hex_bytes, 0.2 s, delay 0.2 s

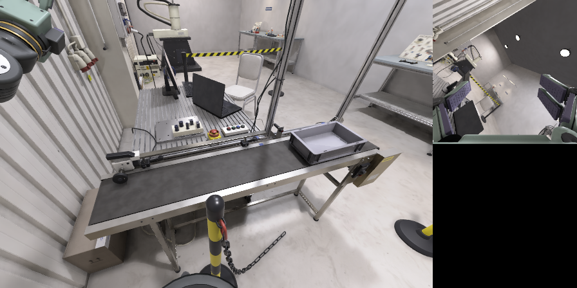R -361 -16 485, -5 -36 93, 57 -78 -26, 120. Base. Camera 580, 0 63 78, 100 0 0

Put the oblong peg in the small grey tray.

6AE7497EC89A686A56001800800800
